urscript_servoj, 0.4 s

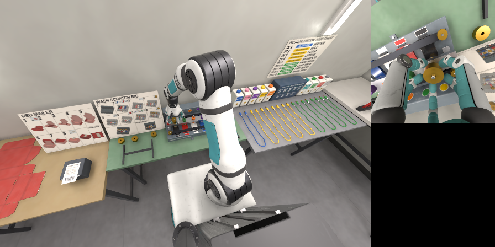R joints -13 29 109 0 42 0, 554 111 130, 0 0 -100, 98 22 -1, 49, tips 0 -33 146, 31 -10 146, 19 26 146, -19 26 146, -29 -9 146. Torso joints 721. Base. Head -14 54. Camera 13 170 837, 56 -15 -81, -25 -97 0
servoj([-0.2186, 0.5097, 1.8982, -0.0009, 0.7369, -0.0038])
rq_move(176)
set_thumb([0.000, -0.033, 0.146])
set_index([0.031, -0.010, 0.146])
set_middle([0.019, 0.026, 0.146])
set_ring([-0.019, 0.026, 0.146])
set_little([-0.029, -0.009, 0.146])
set_torso([0.721])
set_base([0.000, 0.000, 0.0000])
set_head([-0.2502, 0.9500])

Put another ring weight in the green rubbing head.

servoj([-0.2193, 0.4937, 1.8984, -0.0010, 0.7527, -0.0030])
rq_move(171)
set_thumb([0.000, -0.034, 0.146])
set_index([0.032, -0.010, 0.146])
set_middle([0.020, 0.027, 0.147])
set_ring([-0.020, 0.028, 0.146])
set_little([-0.033, -0.010, 0.146])
